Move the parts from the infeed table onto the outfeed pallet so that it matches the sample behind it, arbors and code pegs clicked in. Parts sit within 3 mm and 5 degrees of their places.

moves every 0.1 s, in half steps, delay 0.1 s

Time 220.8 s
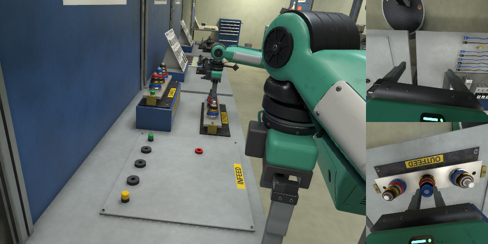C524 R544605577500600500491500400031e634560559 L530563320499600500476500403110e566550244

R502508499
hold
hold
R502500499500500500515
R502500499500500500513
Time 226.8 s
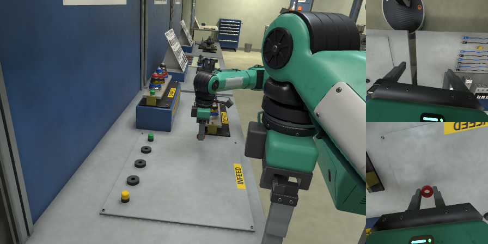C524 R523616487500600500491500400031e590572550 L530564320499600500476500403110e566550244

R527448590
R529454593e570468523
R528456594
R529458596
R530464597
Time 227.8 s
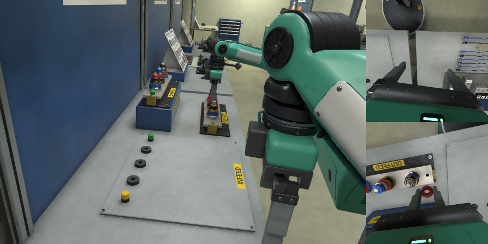C524 R538595538500600499491499400031e626560559 L530563320499600500476500403110e566550244

R515520546
R510522523
R506518508
hold
hold
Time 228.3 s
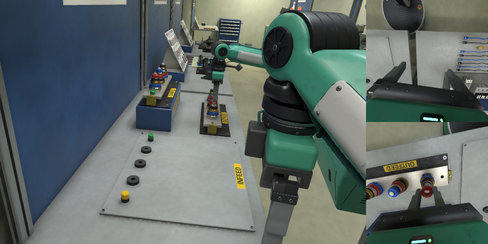C524 R542600550500600500491500400031e633560559 L530563320499600500476500403110e566550244

R500498497
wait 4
R500498497
hold
hold
hold
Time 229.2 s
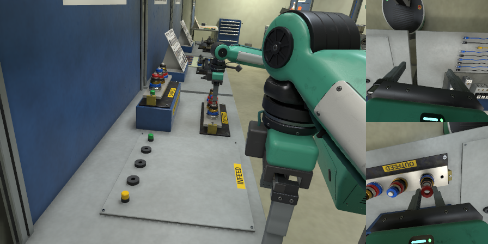C524 R541600550500600500491500400031e632560559 L530563320499600500476500403110e566550244

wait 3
R504502499
R504506499
R503510500
R502510499
R502508499
R502508499
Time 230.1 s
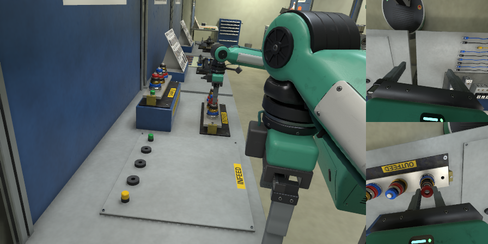C524 R542602550500600500491500400031e633560559 L530563320499600500476500403110e566550244

R502510499
R502510499
R503512500
R503512500
R502508499
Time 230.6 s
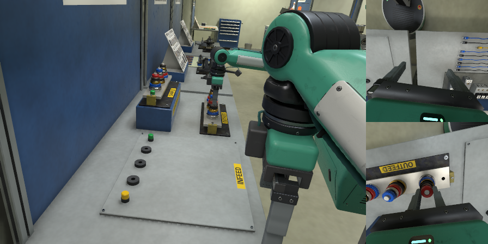C524 R542605550500600500491500400031e633560559 L530563320499600500476500403110e566550244

hold
hold
R502500499500500500514
R502500499500500500513
hold
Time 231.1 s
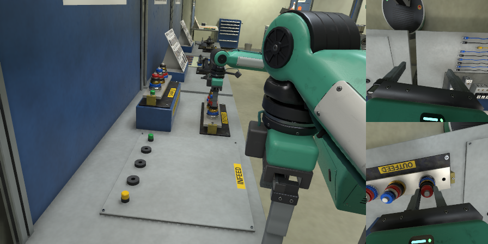C524 R542607550500600500491500400044e633561559 L530563320499600500476500403110e566550244

hold
R502494499
R502482499
R500468497
R495454486
R486450471
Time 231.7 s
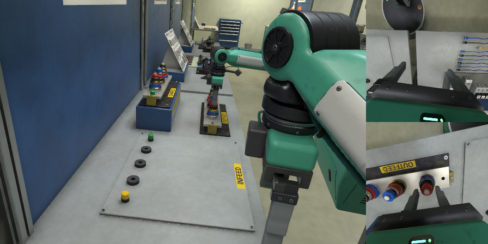C524 R541603550500600500491500400044e633560559 L530563320499600500476500403110e566550244

R473466443
R459486418500500500496
R451498407
R448504404e418510491
R450506403
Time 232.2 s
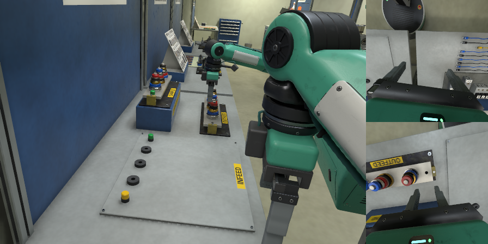C524 R532597533500600500491500400040e619563559 L530563320499600500476500403110e566550244

R451508401
R450510403
R449510405
R451510404
R450508403e411508461
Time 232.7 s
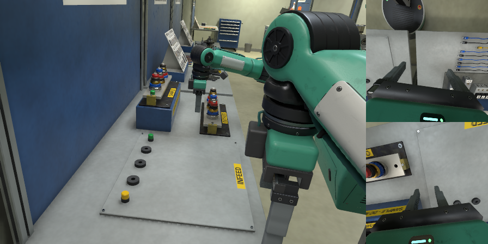C524 R518599506500600500491500400040e595566553 L530563320499600500476500403110e566550244

R450508403
R450508403
R451510404
R449510405e420488443
R449510405e422476439
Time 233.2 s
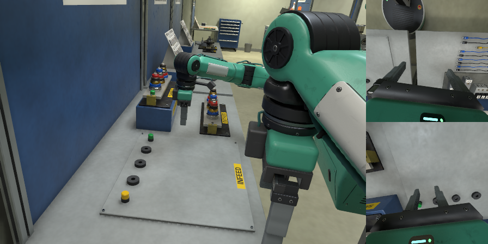C524 R505602482501600500491500400040e570569539 L530563320499600500476500403110e566550244

R451506407e425484433
R451508404
R451508404
R449508405
R449510405
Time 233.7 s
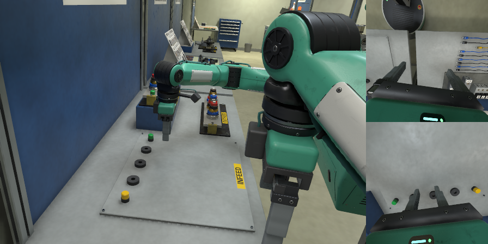C524 R489605453501600500491500400040e550566520 L530563320499600500476500403110e566550244

R451510407
R451508407e452496406
R451508407e457494402
R451510407e461494397
R453518410e469498398
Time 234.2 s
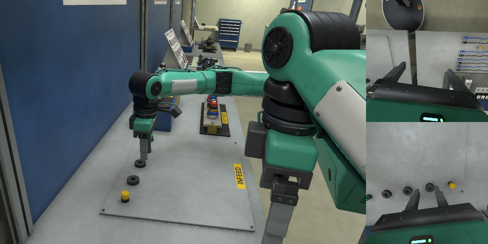C524 R474608426501600500491500400040e536566495 L530563320499600500476500403110e566549244

R455524416
R469534441
R482538466
R493530488
R499520498
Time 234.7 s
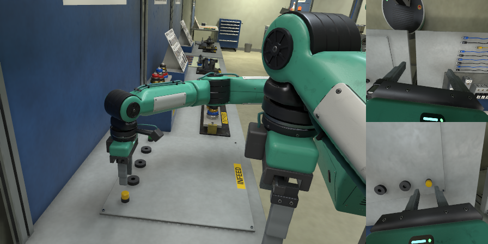C524 R464616407501600500491500400040e530568472 L530564319499600500476500403110e566550244

hold
hold
hold
hold
R502498503
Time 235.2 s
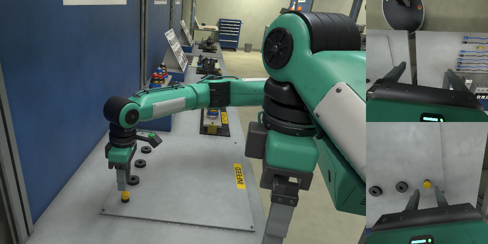C524 R463619407500600500491500400040e530569471 L530563319499600500476500403110e566550244

R504498505
hold
hold
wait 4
R503510500
R503522498
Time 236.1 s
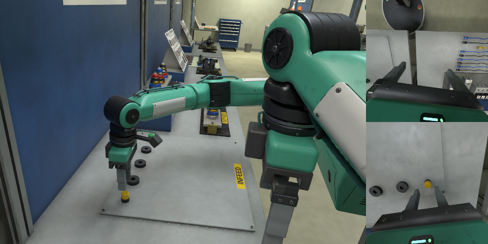C524 R464619407500600500491500400040e530569472 L530563320499600500476500403110e566550244

R505534496
R504536499
R504526502
R501512502
hold
